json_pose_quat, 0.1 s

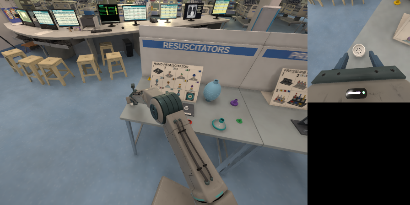R 567 625 82, 47 50 -73, 72 -69 -1, 65. Base. Camera -2 185 735, 65 30 -70, 42 -91 0
{"arm": {"position": [0.567, 0.625, 0.082], "rotation": [0.149, -0.857, -0.362, -0.336], "gripper": 0.065}, "base": [0.000, 0.000, 0.000]}

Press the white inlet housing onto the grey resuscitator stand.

{"arm": {"rotation": [0.149, -0.856, -0.362, -0.337]}, "base": [0.000, 0.000, -0.001]}
